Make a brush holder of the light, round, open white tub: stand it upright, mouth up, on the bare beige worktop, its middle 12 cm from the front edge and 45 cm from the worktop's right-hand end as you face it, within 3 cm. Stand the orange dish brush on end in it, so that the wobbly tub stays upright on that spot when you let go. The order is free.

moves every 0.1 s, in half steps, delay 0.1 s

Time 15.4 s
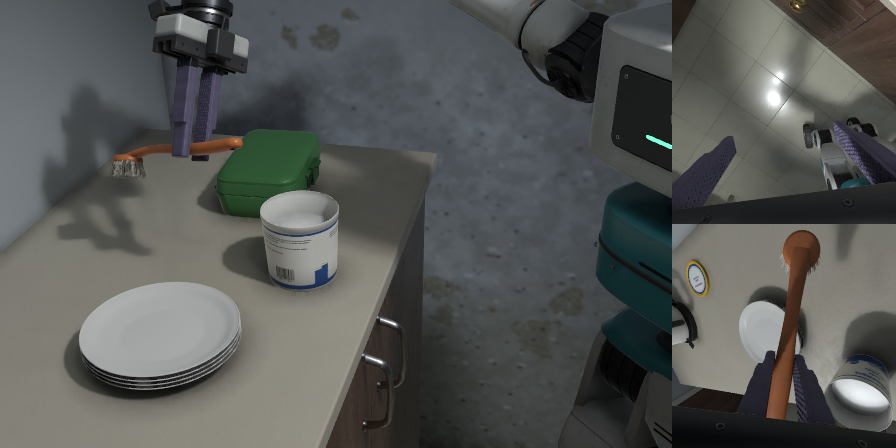C529 R448616508487582444561551560024e525566570 L569593347500600500450500587128e642544350

R562476491467512492500e543604555
R562478491467512492500
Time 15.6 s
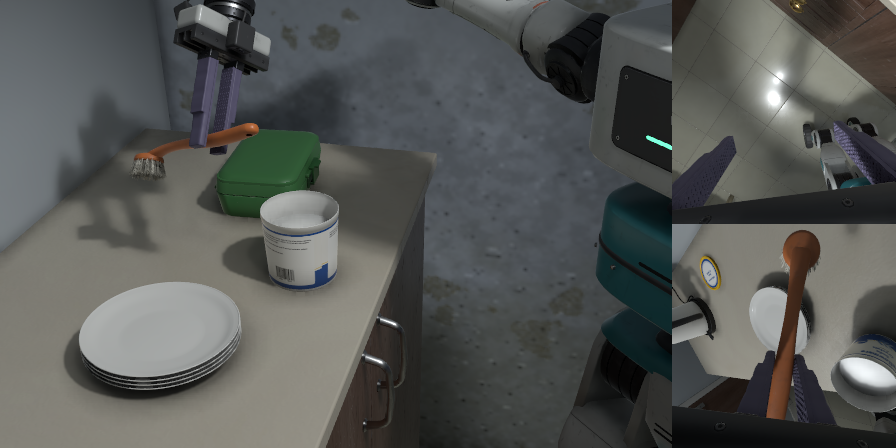C529 R454613508486574435566556550024e531575578 L569593347500600500450500587128e642544350

R562480493467512492500
R562480493467510492500
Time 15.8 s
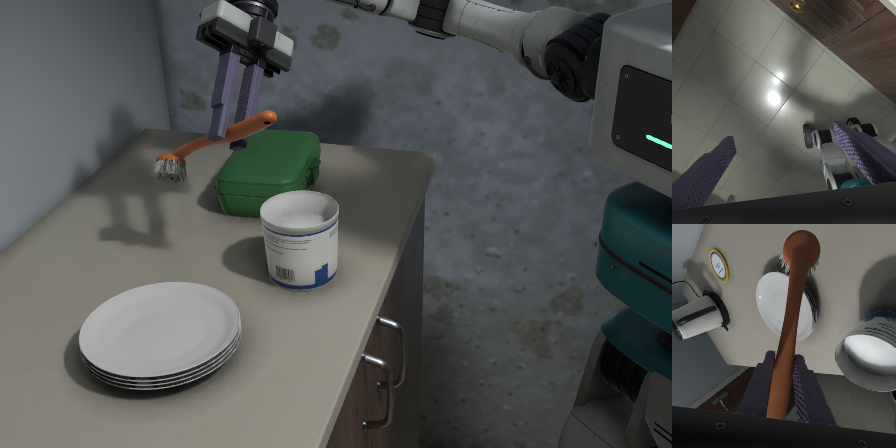C529 R461610507484566426570560539024e535589583 L569593347500600500450500587128e642543350

R563482495467510492500
R563482497465512492500
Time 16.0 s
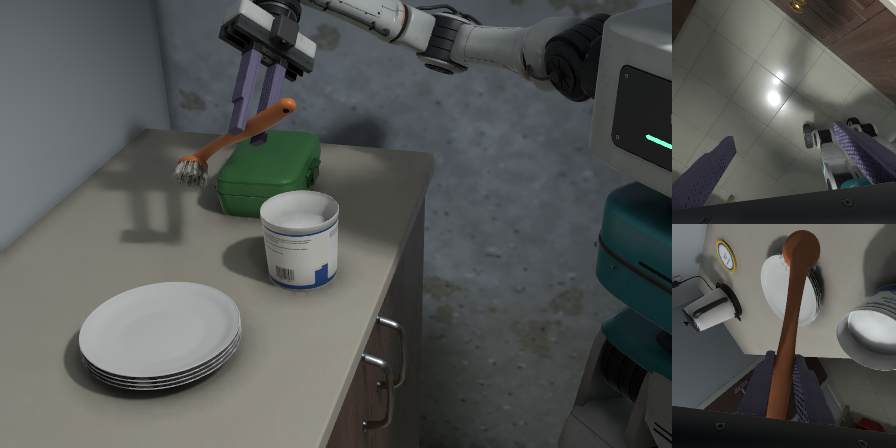C529 R468608506482556419573563528024e540604584 L569593347500600500450500587128e642544350

R562482499467512492500
R562482499467512494500
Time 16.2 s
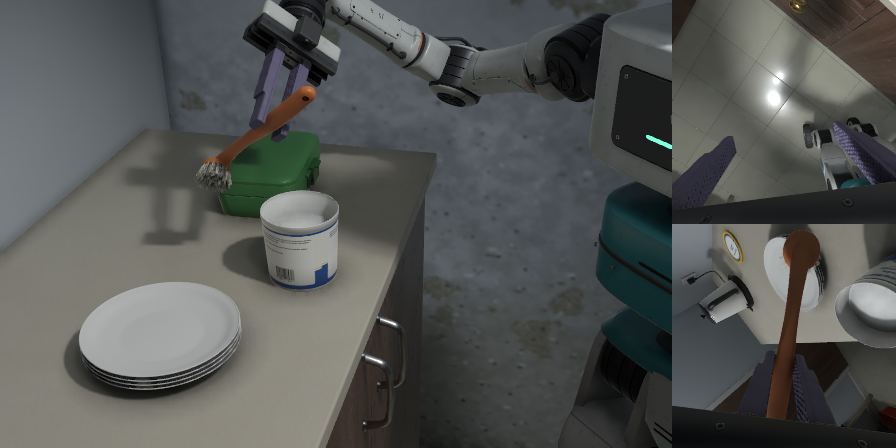C529 R475606506479546414576563515024e545617583 L569593347500600500450500587128e642544350

R562482499467512494500
R562482501467512492500
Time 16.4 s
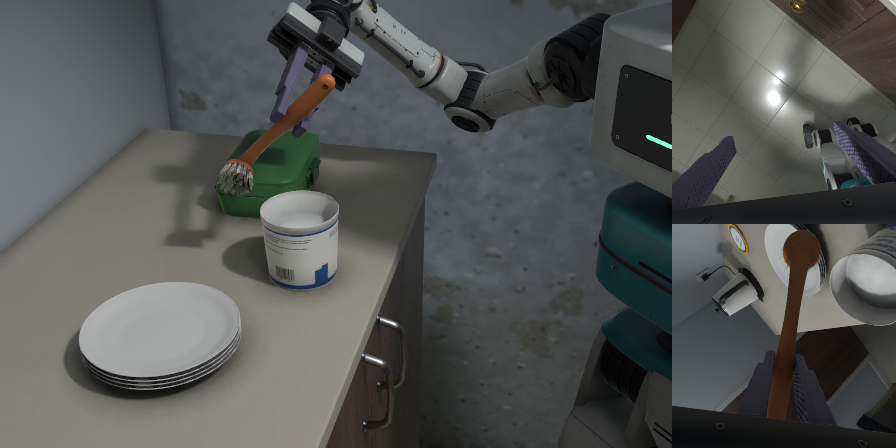C529 R483603506474532409578562500024e555632578 L569593347500600500450500587128e642544350

R562482501467510492500
R558484502469510493500e572558465
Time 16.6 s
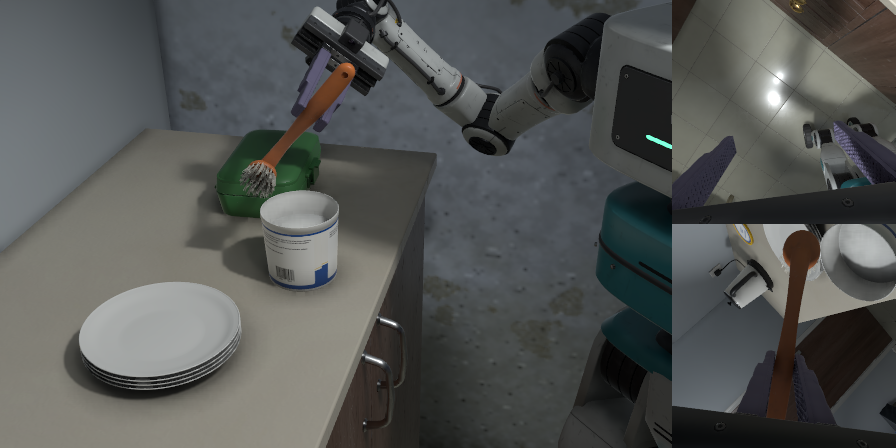C529 R488602506471524407580560491024e559636576 L569593347500600500450500587128e642544350

R546488501476508496500
R531494500483504496500
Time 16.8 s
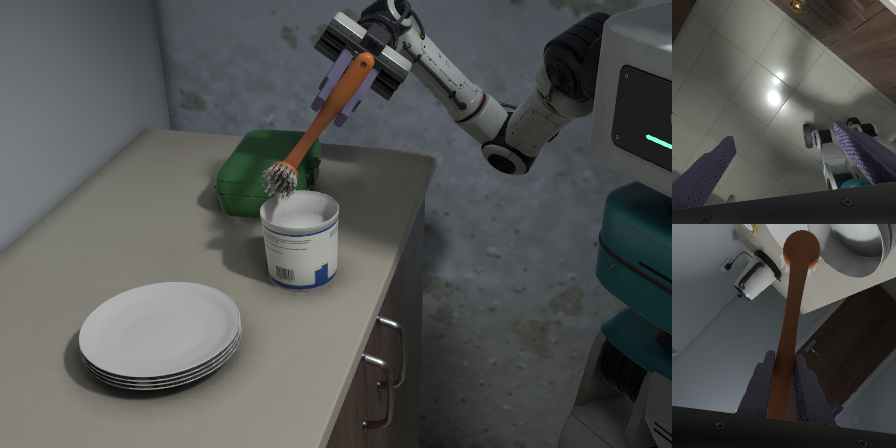C529 R494600506468515407580557481024e567643572 L569593347500600500450500587128e642543350

R515496500491502498500
hold
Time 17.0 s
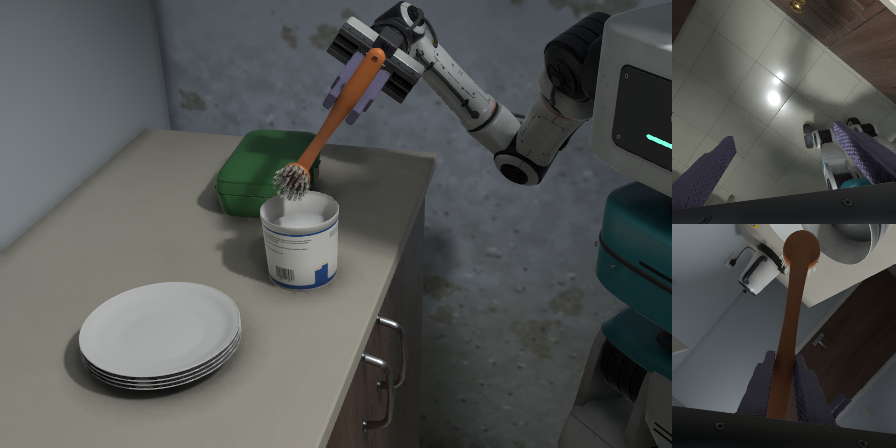C529 R497600506466510406581554477024e571647569 L569593347500600500450500587128e642543350

R502500500
hold
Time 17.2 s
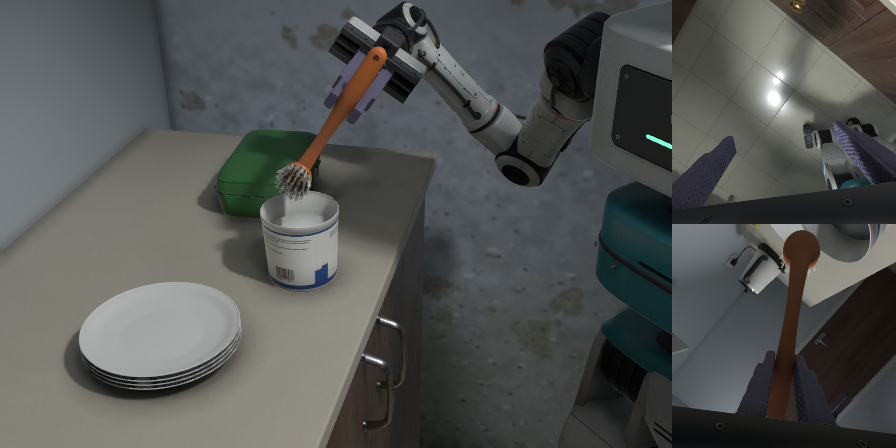C529 R497600506466510406581554477024e572647569 L569593347500600500450500587128e642543350

R500504500
R498522500498500500500
R497544503
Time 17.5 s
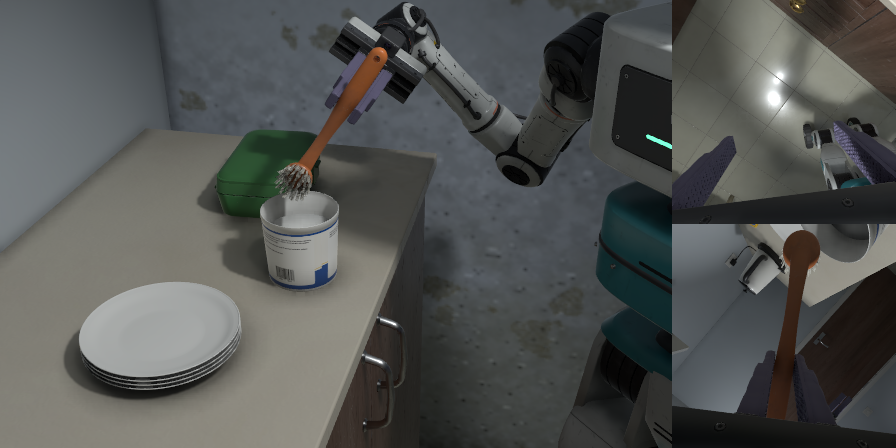C529 R497600506466510406581555477024e572647569 L569593347500600500450500587128e642543350

R497564503500498502500
R497578503500498502500
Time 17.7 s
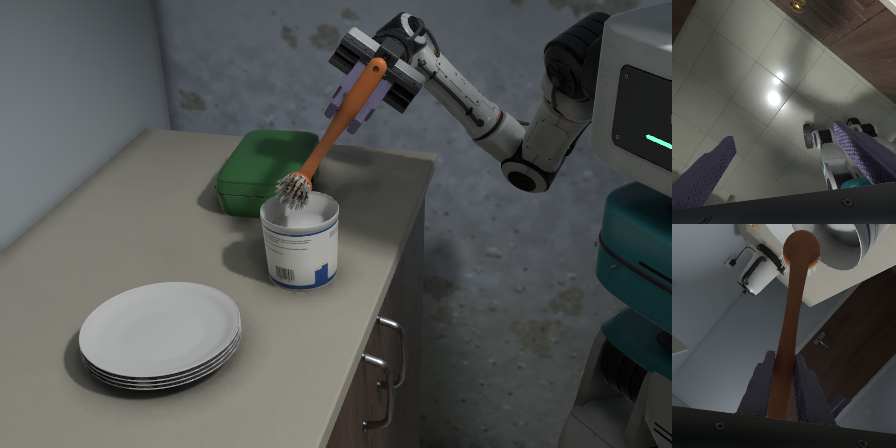C529 R497605507466509406580554476024e575650566 L569593347500600500450500587128e642543350

R495582503500498500500
R495578503500498502500
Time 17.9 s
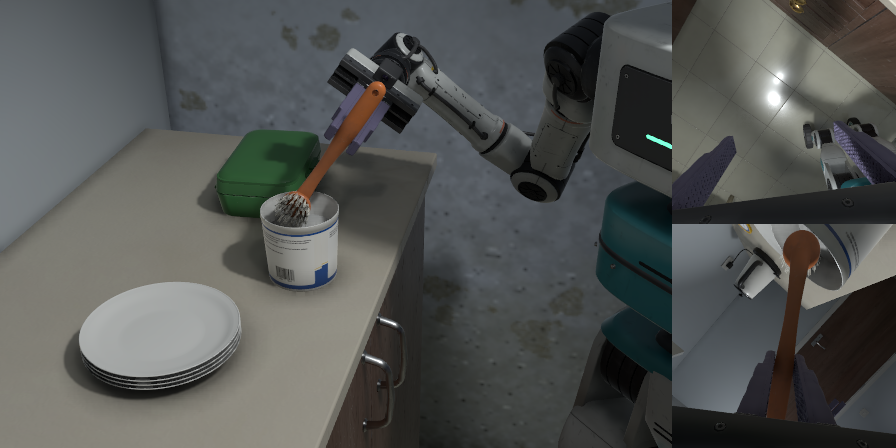C529 R497613507467508406580555477024e579653562 L569593347500600500450500587128e642543350

R497562503
R496544501
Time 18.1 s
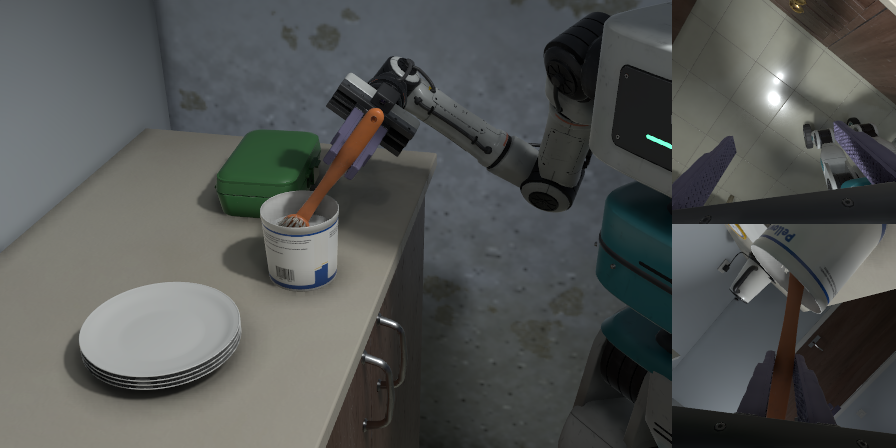C529 R496622507468508406580556477024e581655559 L569593347500600500450500587128e642543350

R496536501502500501500
R496528501500500502531
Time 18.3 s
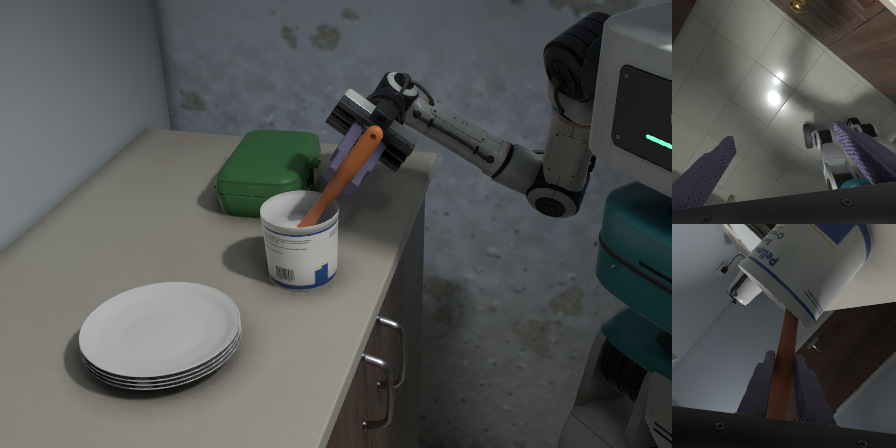C529 R496627507468508406580556477024e583656557 L569593347500600500450500587128e642543350

R498516500500500502500
hold
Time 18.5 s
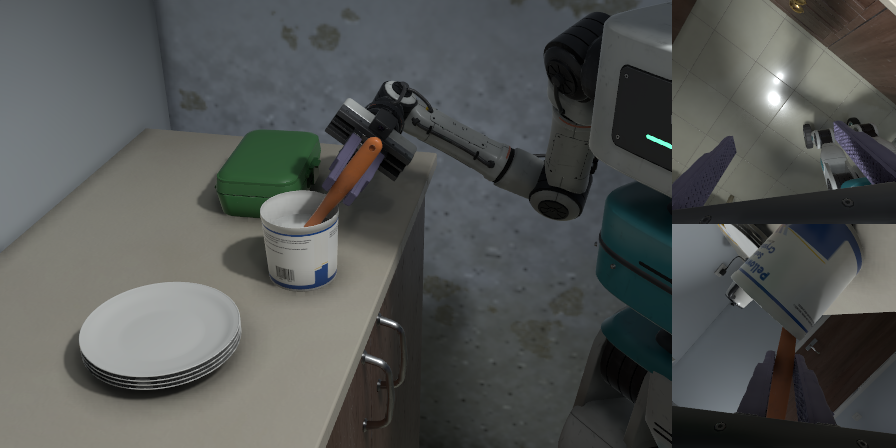C529 R495631507468508406579557478024e584656556 L569593347500600500450500587128e642543350

hold
hold
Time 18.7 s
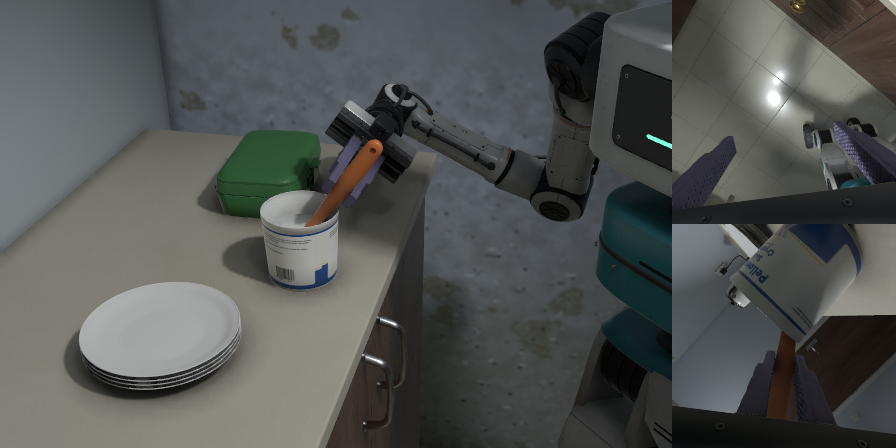C529 R495631507468508406579558478030e584657555 L569593347500600500450500587128e642543350

hold
hold
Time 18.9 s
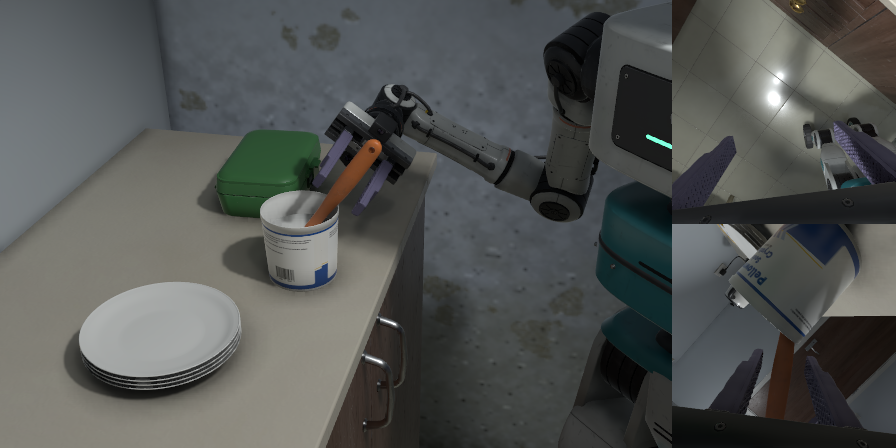C529 R495631507468508406579557478055e584657555 L569593347500600500450500587128e642543350

hold
R505498521
